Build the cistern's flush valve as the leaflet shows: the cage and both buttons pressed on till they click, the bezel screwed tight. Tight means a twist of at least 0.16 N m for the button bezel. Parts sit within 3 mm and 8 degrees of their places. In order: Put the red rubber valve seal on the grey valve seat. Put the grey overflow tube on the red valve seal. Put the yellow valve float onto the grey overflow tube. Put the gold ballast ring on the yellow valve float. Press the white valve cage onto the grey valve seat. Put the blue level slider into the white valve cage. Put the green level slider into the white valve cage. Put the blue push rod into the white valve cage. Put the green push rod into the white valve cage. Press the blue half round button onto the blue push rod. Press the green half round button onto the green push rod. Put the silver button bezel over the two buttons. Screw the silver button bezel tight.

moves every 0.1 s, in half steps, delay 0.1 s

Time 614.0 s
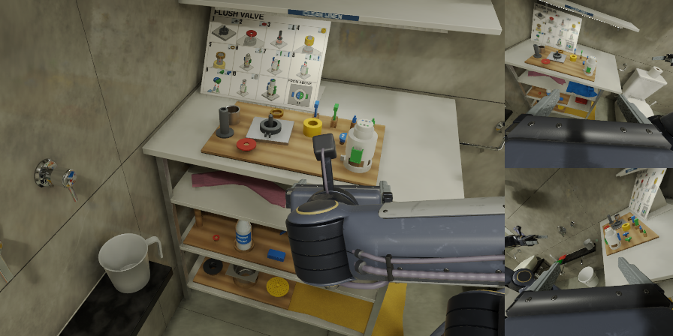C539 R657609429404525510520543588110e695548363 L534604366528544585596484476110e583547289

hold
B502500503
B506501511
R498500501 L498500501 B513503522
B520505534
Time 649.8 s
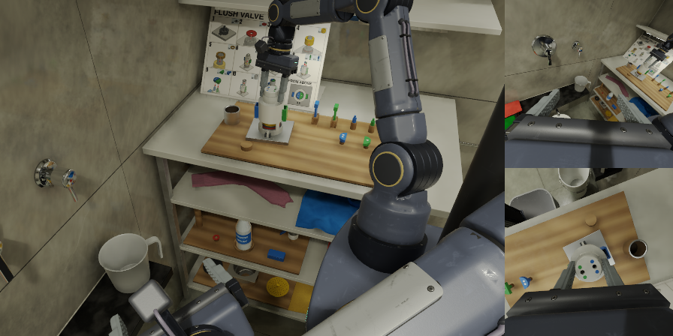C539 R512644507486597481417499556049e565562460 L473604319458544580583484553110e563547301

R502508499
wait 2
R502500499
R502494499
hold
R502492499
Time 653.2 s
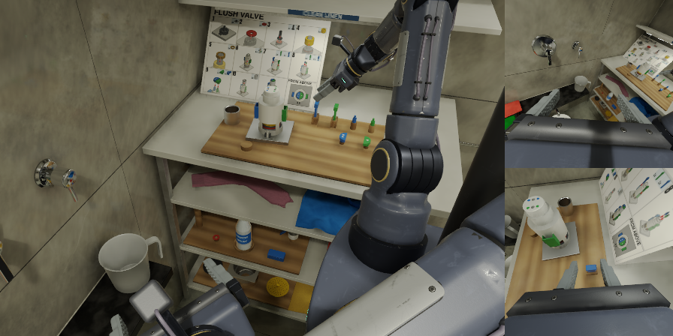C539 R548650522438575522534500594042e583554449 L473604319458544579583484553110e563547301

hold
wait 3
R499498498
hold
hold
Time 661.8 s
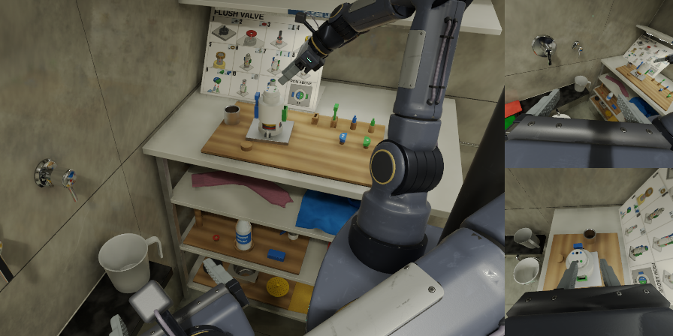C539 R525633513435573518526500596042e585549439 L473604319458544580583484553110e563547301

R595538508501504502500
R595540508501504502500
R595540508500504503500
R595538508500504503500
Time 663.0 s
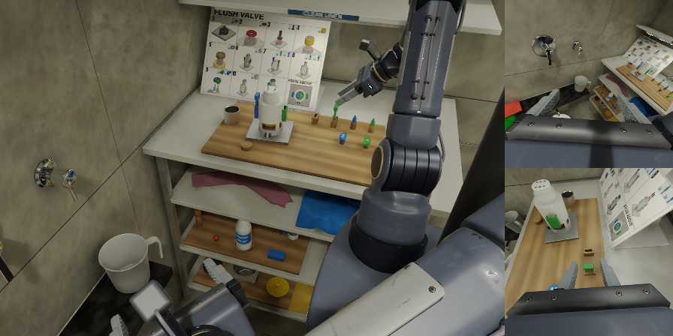C539 R563650517433571522531500595042e587555449 L473604319458544579583484553110e563547301

R493512498500502500500
R487524500500504500500
R487530500
R490528500
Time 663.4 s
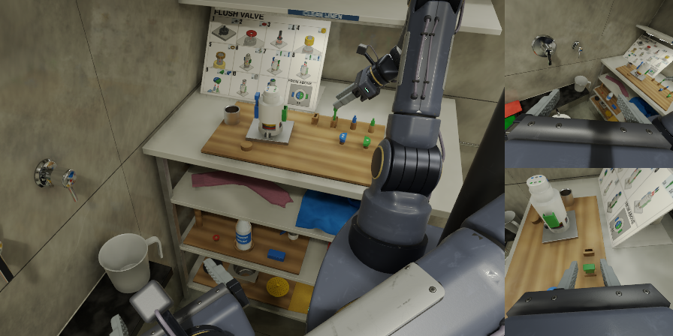C539 R561655517433571523532500595042e587556451 L473604319458544579583484553110e563547301

R494516499
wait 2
R502498499500500500460
R502500499500500500460
R502500499500502500460
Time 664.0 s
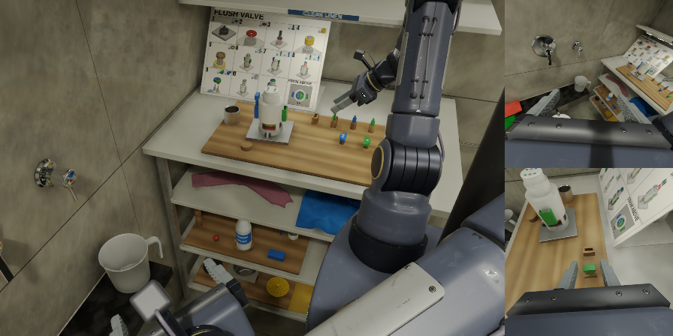C539 R561657517433571523532500595042e587557453 L473604319458544579583484553110e563547301

hold
R499498498500500500500
R499498498500500500474
R499496498
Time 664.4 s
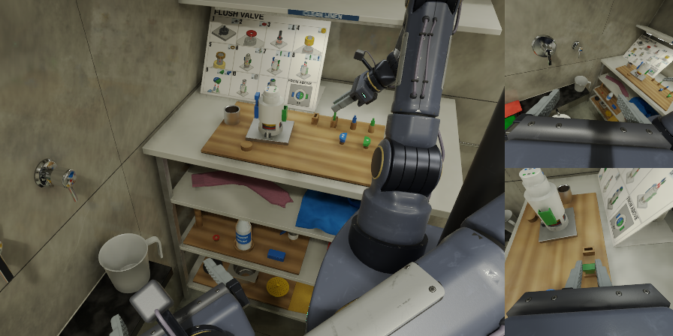C539 R561657517433571523533500594023e587557453 L473604319458544579583484553110e563547301

R502486499
R502474499
R499466498
R499464498
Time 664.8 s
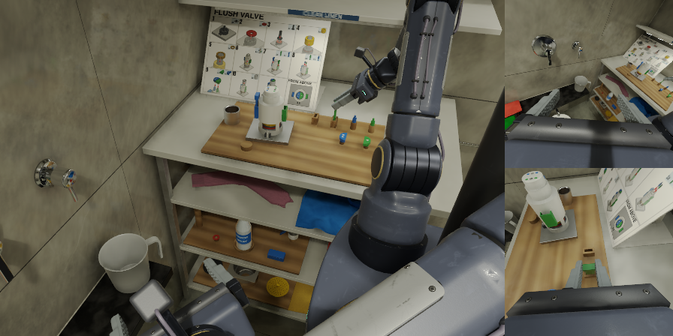C539 R561654517433571523533500594023e587555450 L473604319458544579583484553110e563547301

R500476497
R498486494
R480486480500498500500
R459476466500496500500
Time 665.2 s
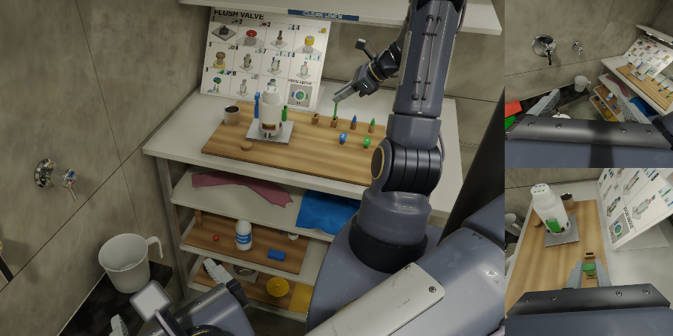C539 R560649516434571523533500594023e586553446 L473604319458544579583484553110e563547301

R437462465500496500500
R422450471500494500500
R411444480500494500500
R412444484500494500500
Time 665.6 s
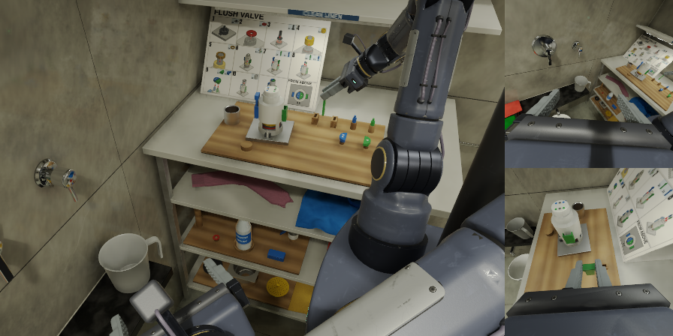C539 R545640509433571521530500596023e586549436 L473604319458544579583484553110e563547301

R411442486501494502500
R413444486501494502500
R426460486500494500500
R441474490500494500500
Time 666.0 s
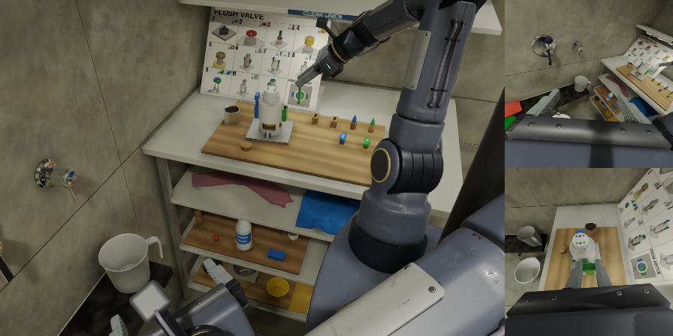C539 R526629507432571518525500597023e587547432 L473604319458544579583484553110e563547301

R470490493
R490496497
hold
hold
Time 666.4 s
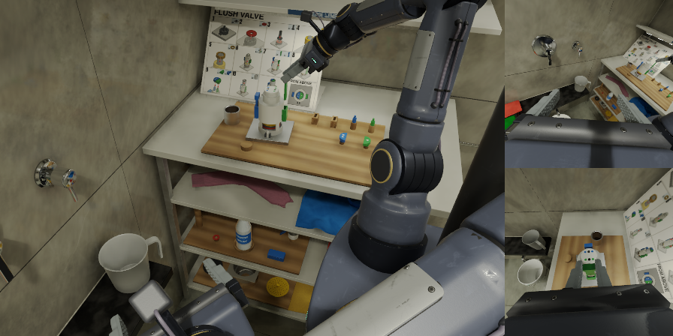C539 R521627505431571516523500597023e587547432 L473604319458544579583484553110e563547301

hold
hold
R503500500
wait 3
R502506499500500503500
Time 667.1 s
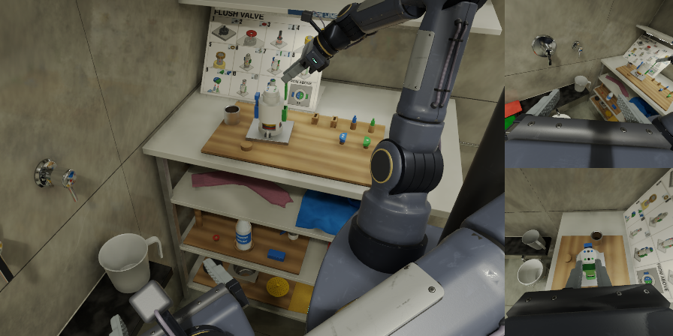C539 R521627506431571516523500597023e587548433 L473604319458544579583484553110e563547301

R500514497
R499522498
R497526500
R497528500
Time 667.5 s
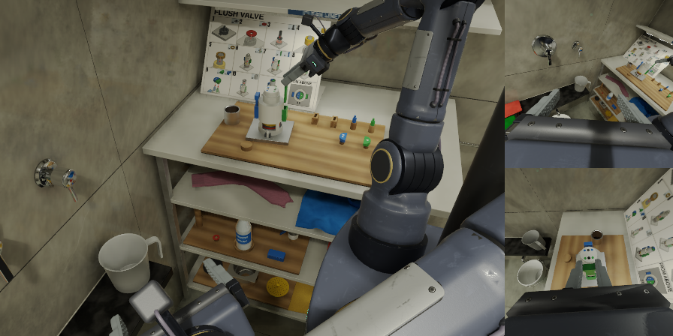C539 R521631505431570516523501597023e586548435 L473604319458544579583484553110e563547301

R499530498
R502536499
R502540499
R502536499
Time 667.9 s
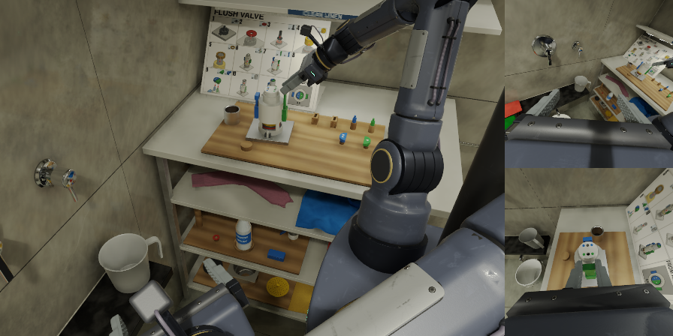C539 R520638506431570516523501597023e585550439 L473604319458544579583484553110e563547301

R502526499500502500500
R502514499
hold
hold
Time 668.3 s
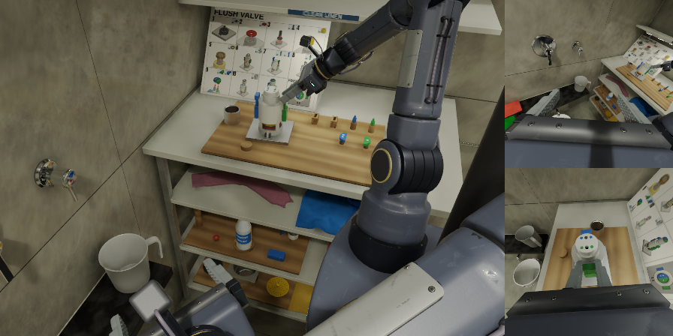C539 R521643506431570517524501597023e584551442 L473604319458544579583484553110e563547301

R502498499500500500515
hold
hold
hold
R502496499
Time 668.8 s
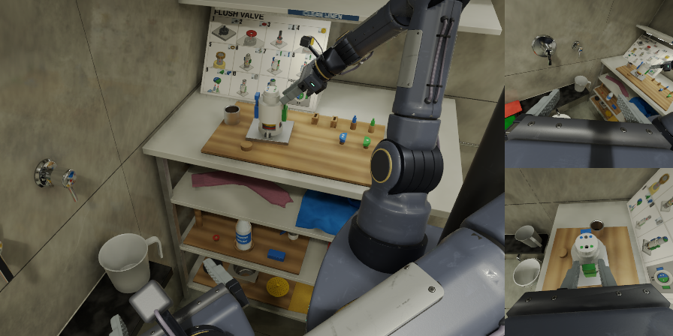C539 R521643506431570517524501597038e584551441 L473604319458544579583484553110e563547301

R504474499
R513454500500502500500
R542462503500510500500
R573484507500516500492
